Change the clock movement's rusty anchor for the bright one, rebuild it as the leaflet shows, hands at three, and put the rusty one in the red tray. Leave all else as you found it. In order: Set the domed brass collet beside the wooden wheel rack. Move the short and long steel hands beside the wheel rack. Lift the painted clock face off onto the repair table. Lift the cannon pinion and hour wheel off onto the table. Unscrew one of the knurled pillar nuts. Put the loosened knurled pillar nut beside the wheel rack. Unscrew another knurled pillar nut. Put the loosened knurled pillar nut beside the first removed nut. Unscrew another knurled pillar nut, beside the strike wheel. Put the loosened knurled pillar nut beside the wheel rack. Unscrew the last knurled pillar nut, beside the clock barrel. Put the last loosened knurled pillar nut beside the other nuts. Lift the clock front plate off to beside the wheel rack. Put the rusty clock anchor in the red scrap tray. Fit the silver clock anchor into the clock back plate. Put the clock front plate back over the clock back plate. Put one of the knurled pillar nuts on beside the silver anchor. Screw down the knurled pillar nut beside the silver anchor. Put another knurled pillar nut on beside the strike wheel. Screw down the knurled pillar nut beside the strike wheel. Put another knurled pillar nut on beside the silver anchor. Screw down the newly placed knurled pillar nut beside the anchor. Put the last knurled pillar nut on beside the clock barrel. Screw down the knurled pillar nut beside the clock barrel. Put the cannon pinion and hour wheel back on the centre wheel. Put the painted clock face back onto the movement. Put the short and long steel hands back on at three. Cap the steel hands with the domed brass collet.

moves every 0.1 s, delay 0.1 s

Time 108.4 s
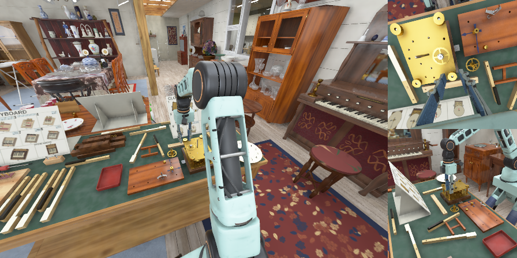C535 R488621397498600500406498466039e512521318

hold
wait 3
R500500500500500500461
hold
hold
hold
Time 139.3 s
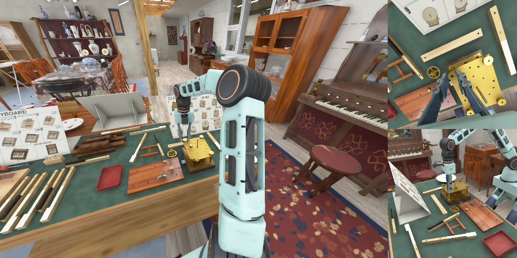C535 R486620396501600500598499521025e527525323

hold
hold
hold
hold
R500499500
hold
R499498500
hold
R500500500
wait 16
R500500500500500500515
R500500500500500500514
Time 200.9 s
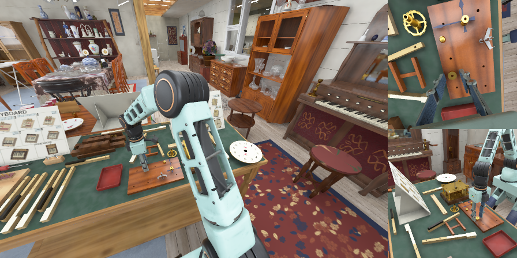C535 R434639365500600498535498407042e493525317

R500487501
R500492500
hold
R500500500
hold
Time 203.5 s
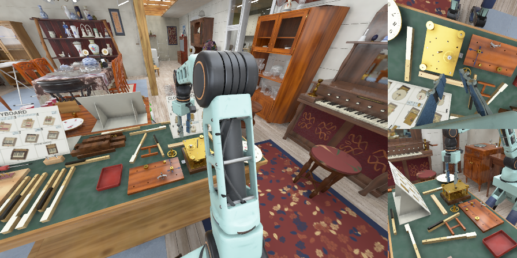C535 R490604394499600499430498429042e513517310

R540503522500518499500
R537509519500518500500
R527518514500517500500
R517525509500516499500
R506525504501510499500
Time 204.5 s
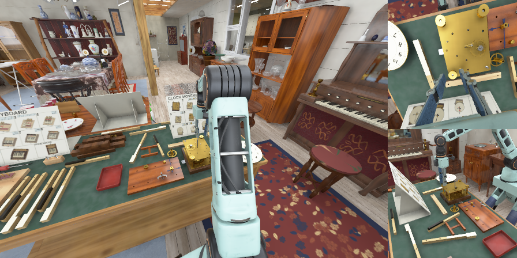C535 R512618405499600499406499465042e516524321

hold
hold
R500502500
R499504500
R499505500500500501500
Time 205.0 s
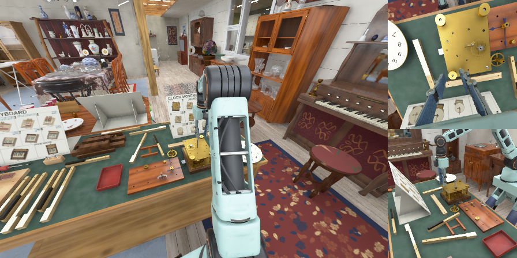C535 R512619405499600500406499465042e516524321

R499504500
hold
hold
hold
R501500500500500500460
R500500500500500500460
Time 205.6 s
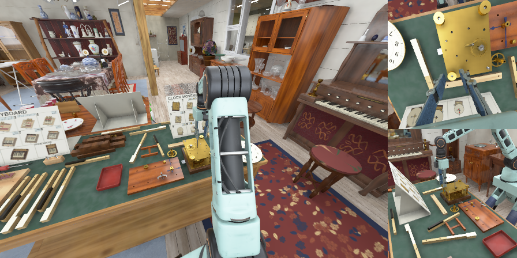C535 R512621406498600500407498465042e516524322

R500500500500500500461
hold
hold
hold
hold
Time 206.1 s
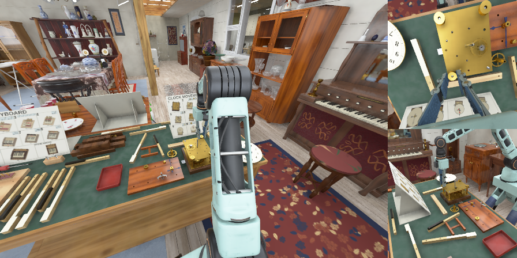C535 R512621406498600500407498465025e517524322

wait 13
R500500500500497500500
R500500500500491500500
R500500500500486500500
R500500500500484500500
R500500500500484500500
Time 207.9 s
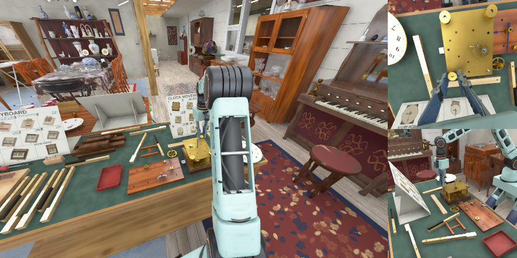C535 R512621406498600499410498456025e517524322

R500500500500485500500
R500500500500485500500
R500500500500485500500
R500500500500485500500
R500500500500485500500
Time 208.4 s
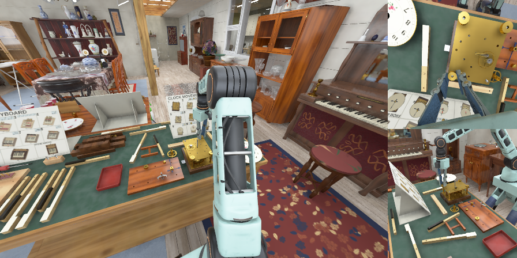C535 R512621406498600499429498430025e519524322

R500500500500485500500
R500500500500485500500
R500500500500485500500
R500500500500485500500
R500500500500485500500
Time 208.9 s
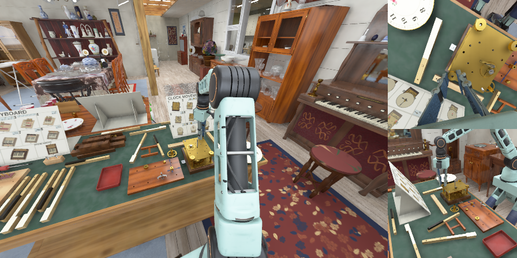C535 R512621406499600498452498412025e521524322

R500500500500485500500
R500500500500485500500
R500500500500485500500
R500500500500488500500
hold
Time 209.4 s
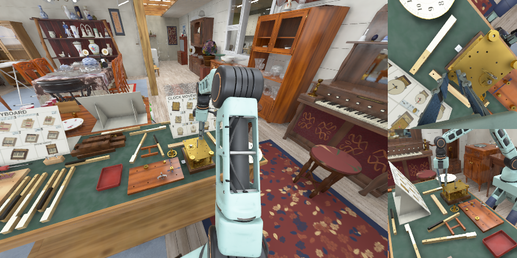C535 R511621406499600498479498402025e522524322

hold
R500500500500497500500
R500500500500486500500
R500500500501473500500
R500500500501468500500
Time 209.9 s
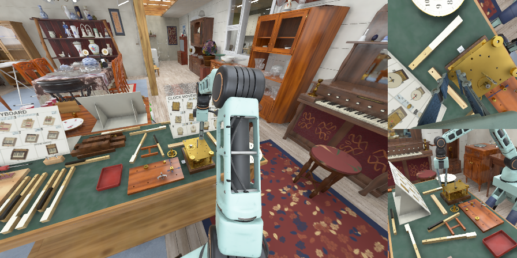C535 R511621406500600498493498400025e523525323

R500500500500467500500
R500500500500467500500
R500500500500467500500
R500499500500466500500
R500499500500466501500
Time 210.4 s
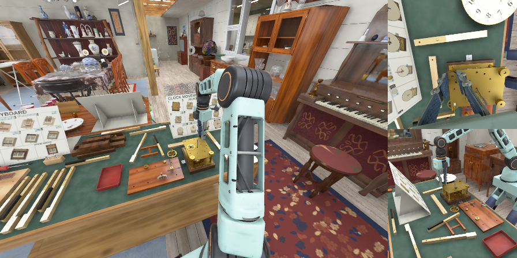C535 R511621406501600498553498415025e527525323

R500499500500467501500
R500499500500467500500
R500499500501467500500
R500499500501466500500
R500499500500466500500
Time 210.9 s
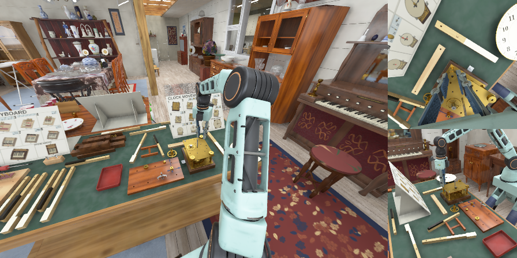C535 R511621405502600499593498464025e531526323

R500499500500467501500
R500500500500470501500
R500499500500481500500
hold
R500499500500499501500
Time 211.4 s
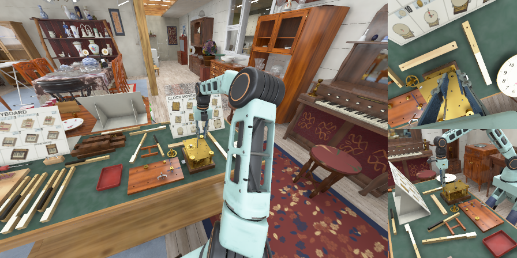C535 R511621405502600500599498516025e535527324

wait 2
R500500500500500500500
hold
R500499500
Re505501500
R500498500
R500500500
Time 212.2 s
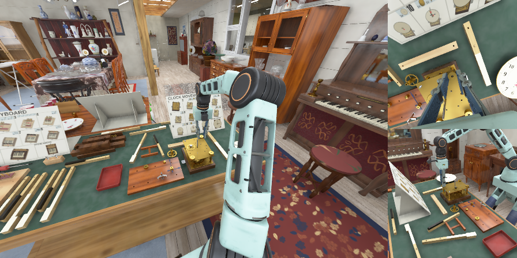C535 R511621404502600500598498519025e536527324

hold
hold
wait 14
R500500500500500500515
R500500500500500500514
hold
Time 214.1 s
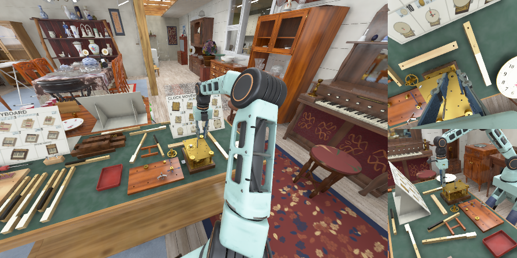C535 R511621405502600500598498519026e536528324

hold
hold
hold
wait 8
R500500500500503500500
R500500500500514500500
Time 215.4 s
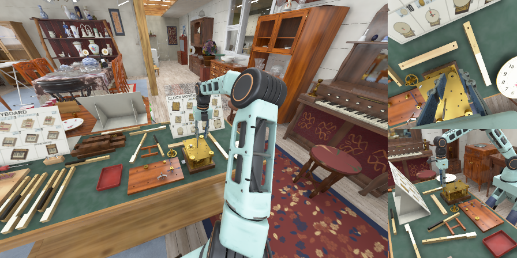C535 R511621405502600500598498519039e536528324

R500500500500525500500
R500500500500530500500
R500500500500531500500
R500500500500530500500
R500500500500530500500
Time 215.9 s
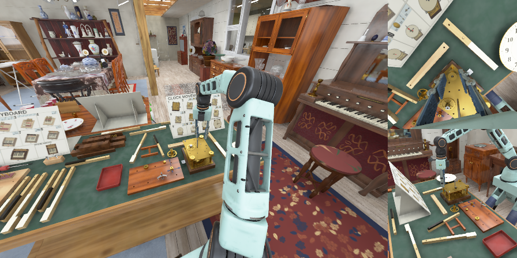C535 R511621405501600499597499475039e533526324

R500500500500530500500
R500500500500530500500
R500500500500530500500
R500500501500529500500
R500499501499529500500
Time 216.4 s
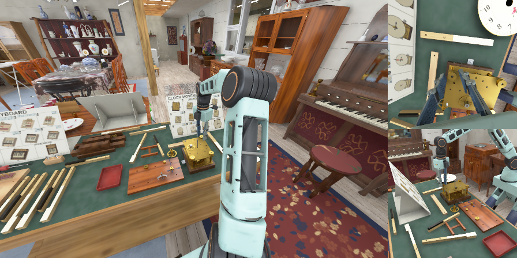C535 R511621406501600499563499422039e529525323

R500499500499530500500
R500500500500531500500
R500500500500530500500
R500500500500529500500
R500500500500530499500
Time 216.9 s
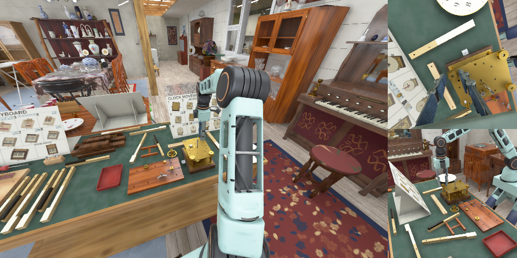C535 R511621406499600498510498400039e526525323

R500500499500530500500
R500501499500530500500
R500500500500530500500
R499500500500530500500
R500500500500531500500
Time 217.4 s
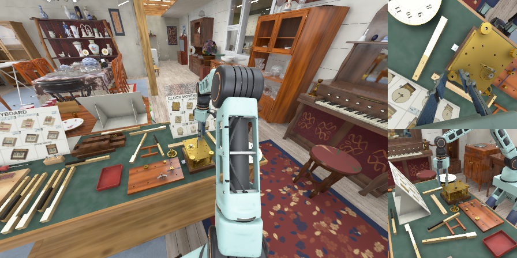C535 R512621406499600499454498411039e522524322

R500500500499530500500
R500500501499530500500
R500500500500530500500
R500500500500530500500
R500500500500530500500
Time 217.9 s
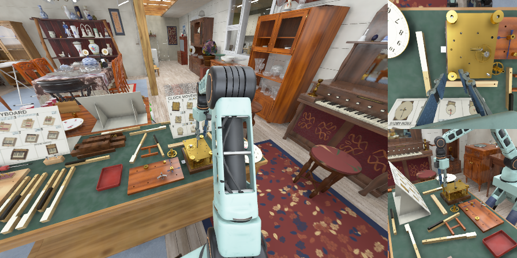C535 R512621406498600499412498452039e519524322

R500500500500527500500
R500500499500515500500
R501500500500505500500
R500500500
hold
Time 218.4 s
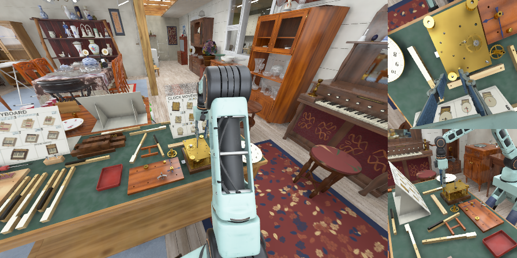C535 R512621405498600500402498482039e516524322

hold
hold
hold
R500500500500500500461
hold
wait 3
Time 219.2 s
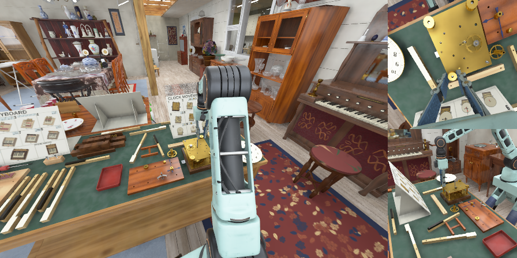C535 R512621405498600500402498482025e516524322

hold
hold
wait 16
R500500500500496500500
R500500500500481500500
R500500500500468500500
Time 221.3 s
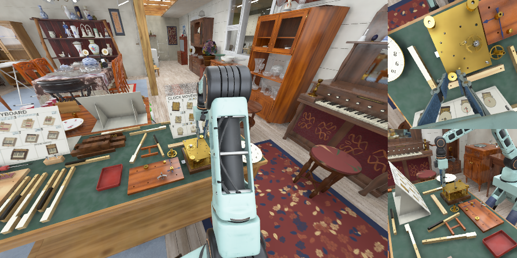C535 R512621405498600500402498479025e516524322

R500500500500462500500
R500500500500461500500
R500500500500461500500
R500500500500461500500
R500500500500461500500
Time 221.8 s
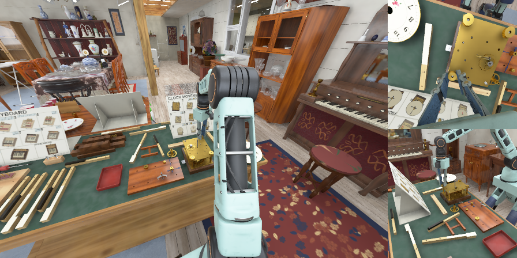C535 R512621406498600498438498422025e521524322

R500500500501461500500
R500500500501461500500
R500500500500461500500
R500500500500461500500
R500500500500461500500
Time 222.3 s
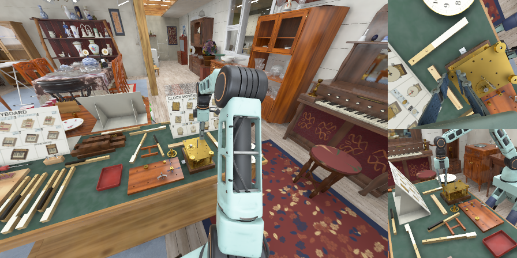C535 R511621406500600498507498400025e525525323

R500500500500461500500
R500500500500461500500
R500500500500462501500
R500500500500461501500
R500500500500461500500
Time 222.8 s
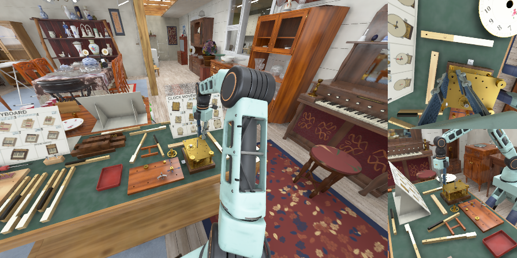C535 R511621406501600498573498432025e529526323

R500500500500461500500
R500500500500461500500
R500500500500461501500
R500500500500465501500
R500500500500479500500
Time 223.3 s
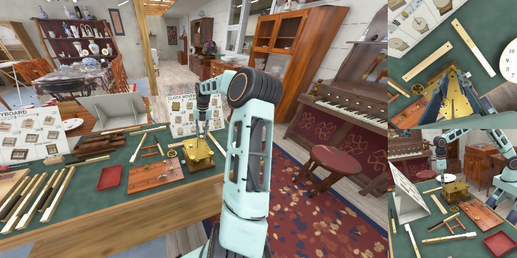C535 R511621405502600500600498500025e534527324

hold
R500500500500499501500
hold
hold
R500500500500500500500
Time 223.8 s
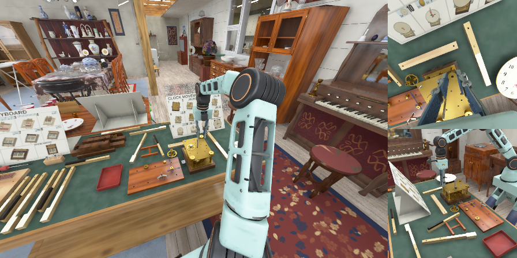C535 R511621405502600500598498519025e536528324

hold
R500499500
hold
hold
R500498500
hold
R500500500
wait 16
R500500500500500500515
R500500500500500500514
hold
hold
hold
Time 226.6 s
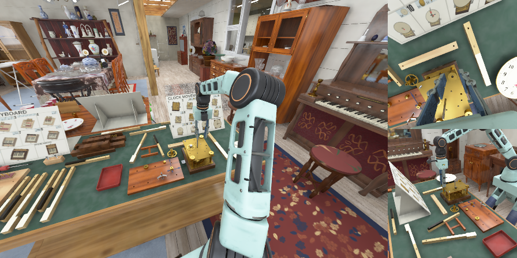C535 R511621405502600500598498519039e535528324

hold
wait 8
R500500500500505500500
R500500500500517500500
R500500500500526500500
R499500500500530500500
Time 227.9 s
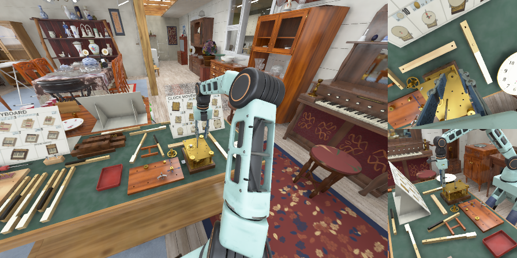C535 R511621405502600500599498512039e535527324

R500500500500530500500
R500499500500530500500
R500499500500530500500
R500500500500530500500
R500501499500530500500
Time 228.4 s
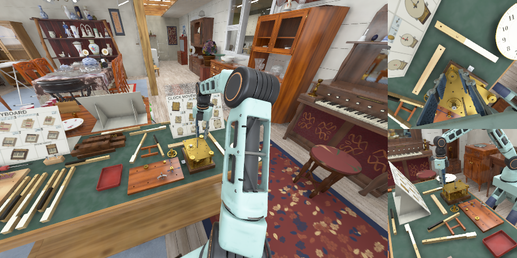C535 R511620405501600499588498452039e531526323

R500500499500530500500
R499500500500530500500
R500500501499530500500
R500500500499530500500
R501500500500530500500
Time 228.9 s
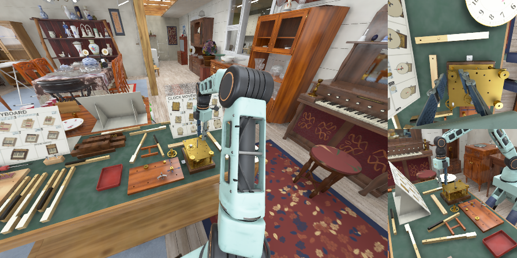C535 R511621406500600498552498414039e527525323

R500499500500530500500
R500500500500530499500
R499501500500530500500
R500500500500530500500
R501500500500531500500
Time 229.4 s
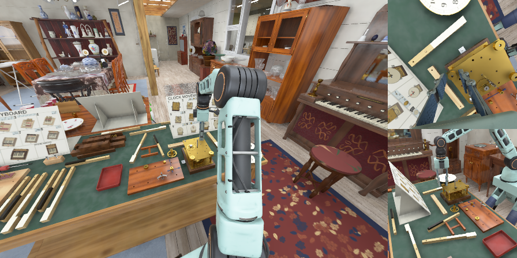C535 R511621406499600498496498400039e524524322

R500500500500530500500
R500500499500530500500
R500500500499530500500
R500500500499530500500
R500500500500529500500
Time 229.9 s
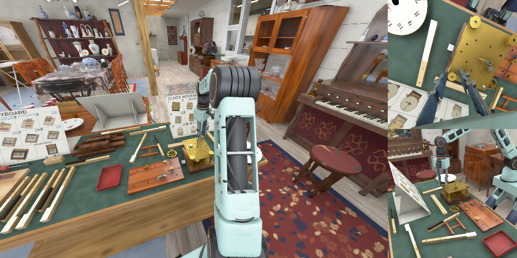C535 R512621406498600499441498419039e520524322

R500500500500529500500
R500500500500530500500
R500500500500530500500
R500499500500525500500
R500500501500514500500
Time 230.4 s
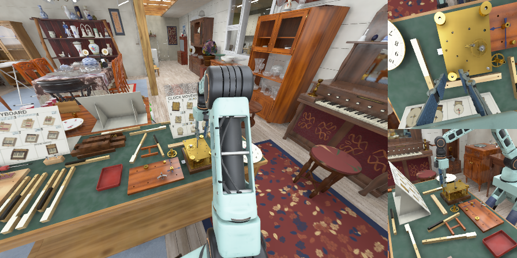C535 R512621405497600499407497464039e517524321

hold
R500500500
hold
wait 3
R500500500500500500461
hold
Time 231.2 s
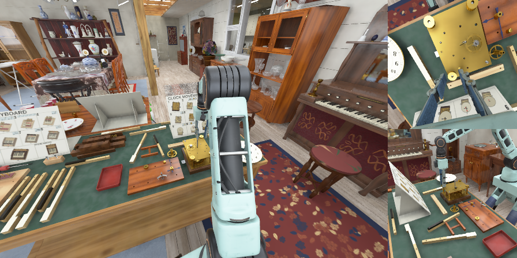C535 R512621405497600500402497481039e516524322

hold
hold
hold
hold
hold
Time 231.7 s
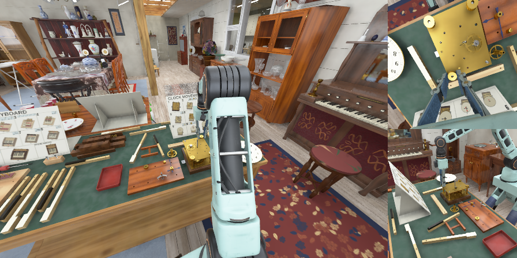C535 R512621405497600500402497481025e516524322

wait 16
R500500500500494500500
R500500500500479500500
R500500500500466500500
R500500500500461500500
R500500500500461500500
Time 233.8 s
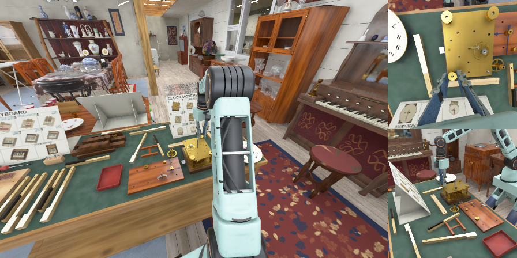C535 R512621406497600499415497447025e518524322

R500500500500461500500
R500500500500461500500
R500500500501461500500
R500500500501461500500
R500500500500461500500
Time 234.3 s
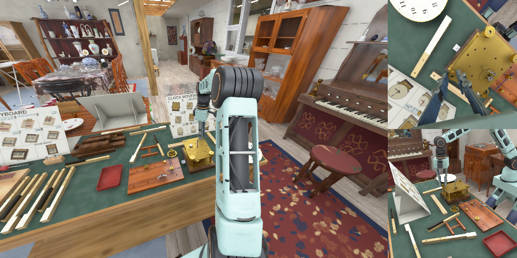C535 R511621406499600498474498403025e522524322

R500500500500461500500
R500500500500461500500
R500500500500461500500
R500500500500462500500
R500500500500461501500
